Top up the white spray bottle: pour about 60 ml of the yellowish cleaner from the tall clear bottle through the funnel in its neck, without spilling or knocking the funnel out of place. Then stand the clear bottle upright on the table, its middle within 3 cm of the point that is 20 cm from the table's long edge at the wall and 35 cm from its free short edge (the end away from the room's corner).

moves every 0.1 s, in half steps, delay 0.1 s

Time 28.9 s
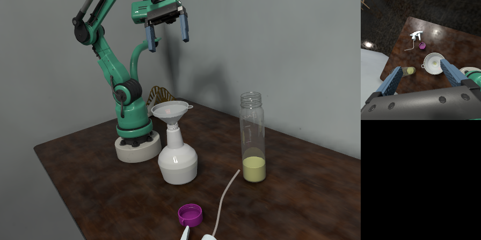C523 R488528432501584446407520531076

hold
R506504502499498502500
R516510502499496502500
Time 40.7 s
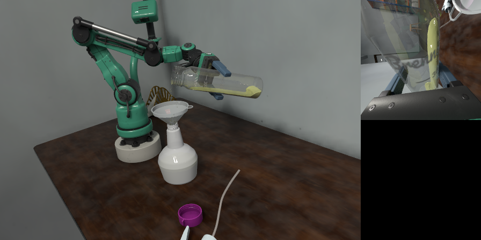C523 R518556431536536414461590521055

R498502499495500526500
R498500499498500516500
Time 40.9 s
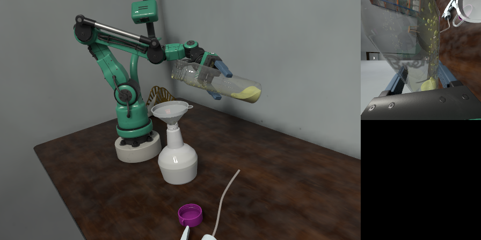C523 R518557431532538413452585519055

hold
R500500500
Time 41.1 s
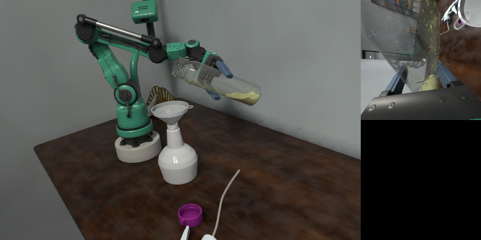C523 R518557431531538413449584519055

hold
hold
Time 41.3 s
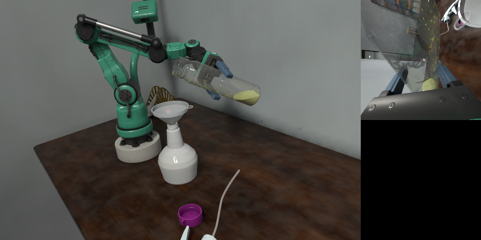C523 R518557431531538413449584519055

hold
hold
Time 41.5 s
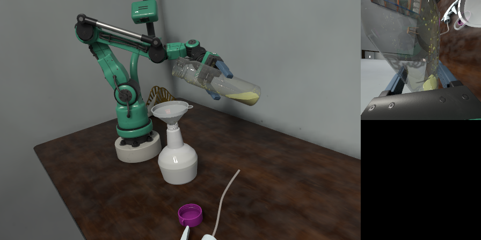C523 R518557431531538413449584519055

hold
hold
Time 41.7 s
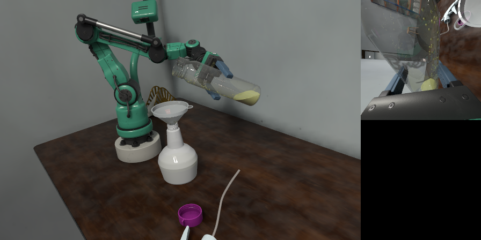C523 R518557431531538413449584519055

hold
hold
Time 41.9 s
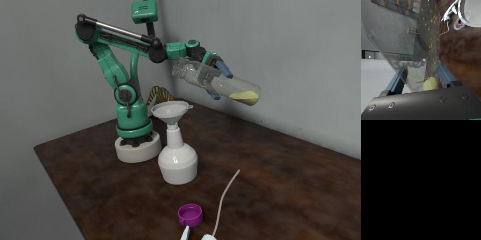C523 R518557431531538413449584519055

hold
hold
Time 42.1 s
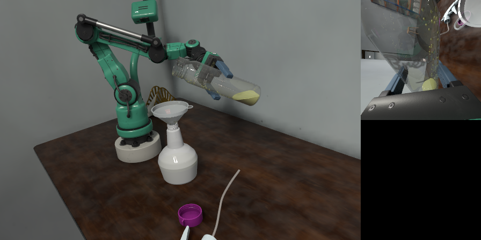C523 R518557431531538413449584519055

hold
hold
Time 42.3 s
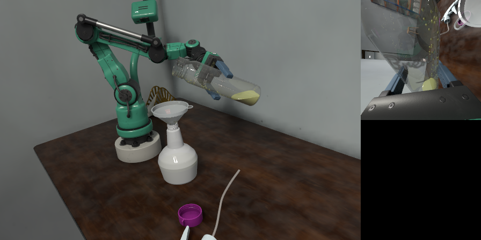C523 R518557431531538413449584519055

hold
R500500500498500508500
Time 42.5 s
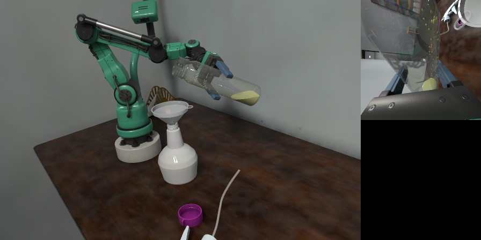C523 R518557431531538413449584519055

R500500500495500517500
R504502501493498531500
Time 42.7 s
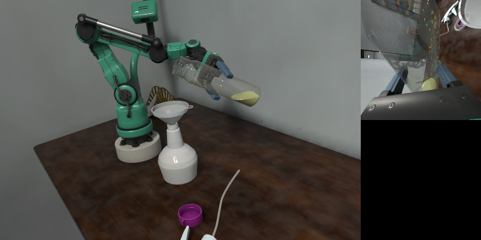C523 R518557431528539412444581518055

R507506504493496542500
R515512506491492547500
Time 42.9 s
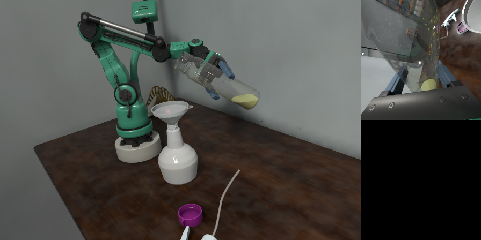C523 R518557431524540412433572515055

R523520508490488551500
R528528510488484551500
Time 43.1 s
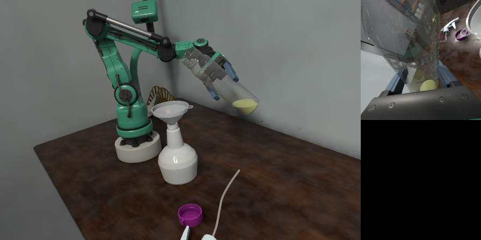C523 R521559432520541411420559509055

R530536510489482549500
R532546511487480548500
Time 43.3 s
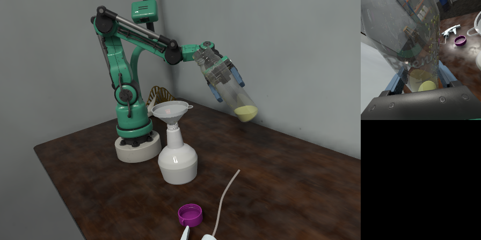C523 R524563433518541410410544502055

R533554509485480548500
R531564508483480547500
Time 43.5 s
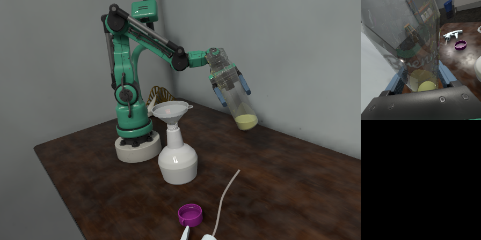C523 R527569434518538409404527493055

R525572507483482545500
R519576507487486534500
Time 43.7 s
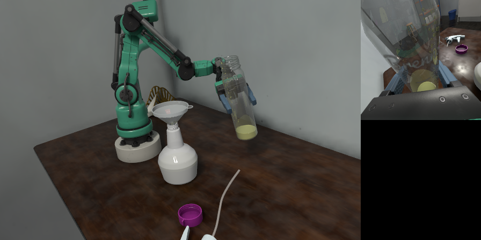C523 R530576435517535408402510485055

R513570506493490519500
R508556502
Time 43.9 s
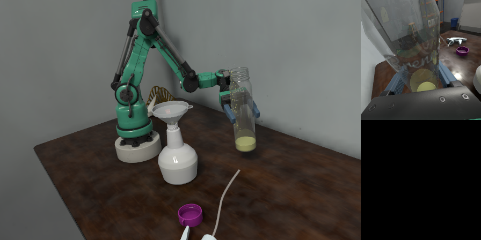C523 R531584435518534408402502481055

R504540501499498502500
R500524500
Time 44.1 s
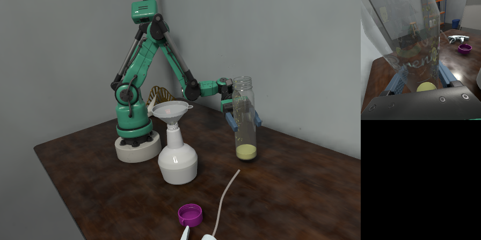C523 R532588435519533408402501480054

R500514500
R500506500
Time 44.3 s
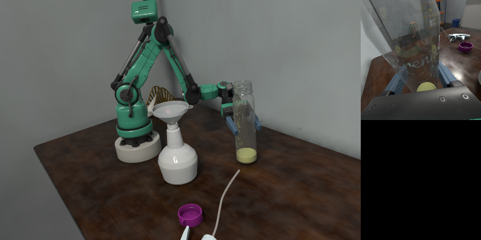C523 R532590435519533408402501480054

hold
hold
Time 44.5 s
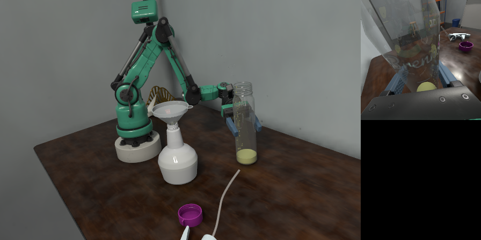C523 R532590435519534408402501480054

hold
R500500500500500500522
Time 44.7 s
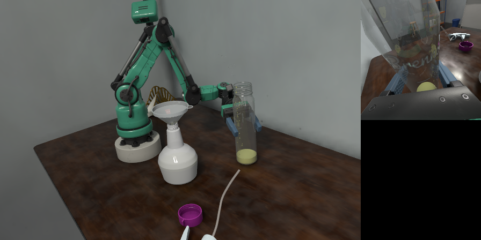C523 R532590435519534408402501480054

hold
hold
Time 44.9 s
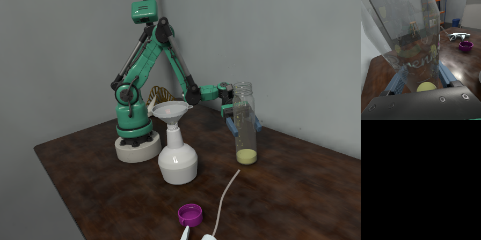C523 R532590435519534408402501480055

hold
hold
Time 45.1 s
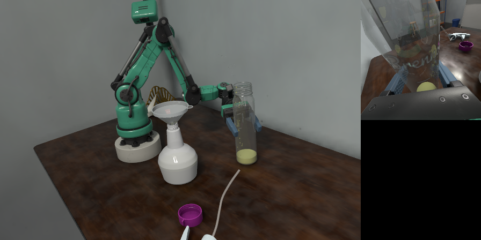C523 R532590435519534408402501480075

hold
R498494508
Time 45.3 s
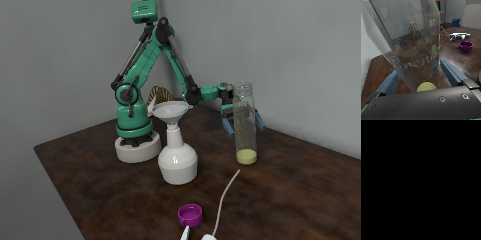C523 R532590435519534408402501480076

R496486522
R491476539
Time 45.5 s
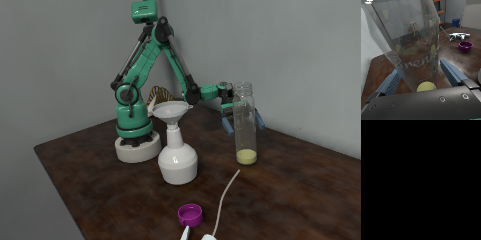C523 R532589437519534408402501480076

R489464557
R485456569
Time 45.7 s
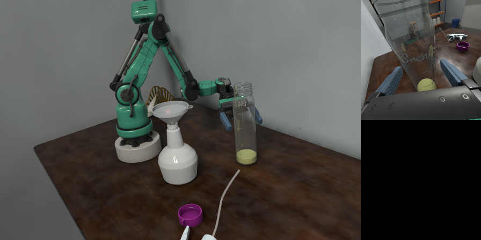C523 R530585443519534408402501480076

R485456570
R487462563
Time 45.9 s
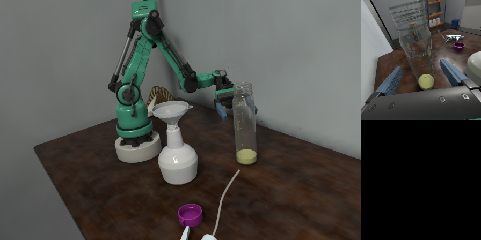C523 R529580451519534408402501480076

R491470549
R493480531
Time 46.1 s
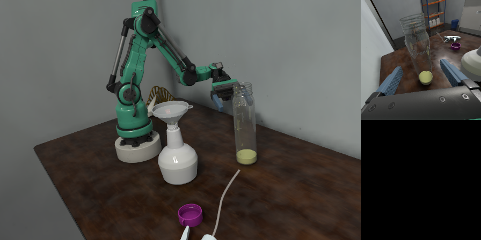C523 R528577456519534408402501480076

R497490512
hold
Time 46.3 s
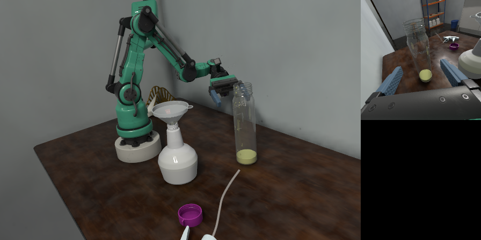C523 R527576458519534408402501480076

hold
hold
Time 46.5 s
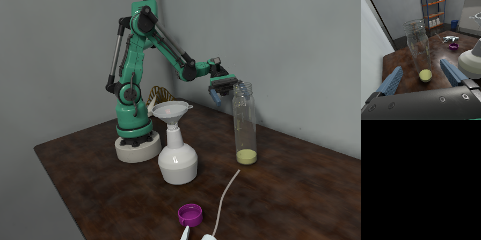C523 R527576458519534408402501480076

hold
hold
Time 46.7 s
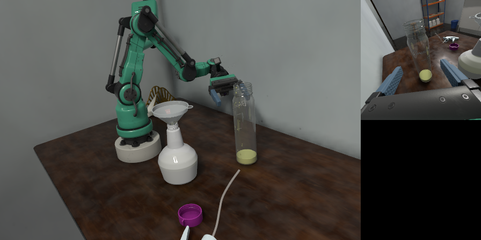C523 R527576458519534408402501480076

hold
hold
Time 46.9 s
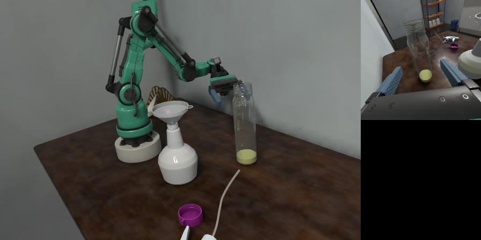C523 R527576458519534408402501480076

hold
hold
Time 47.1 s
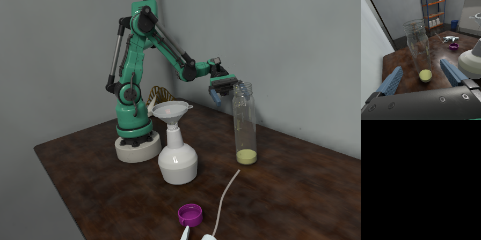C523 R527576458519534408402501480076

hold
hold
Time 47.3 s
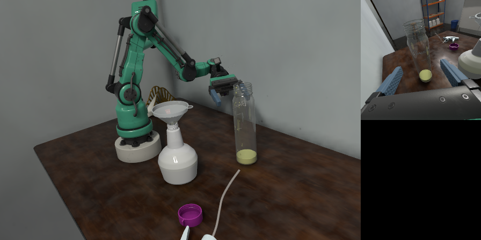C523 R527576458519534408402501480076

hold
hold
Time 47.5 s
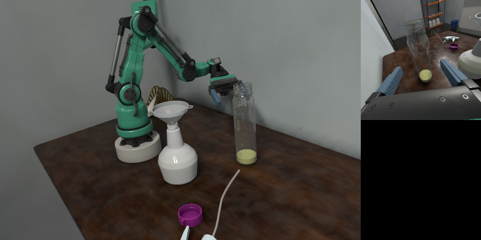C523 R527576458519534408402501480076

hold
hold
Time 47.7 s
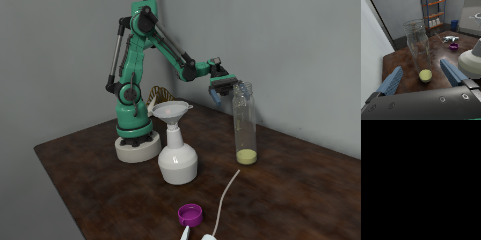C523 R527576458519534408402501480076

done
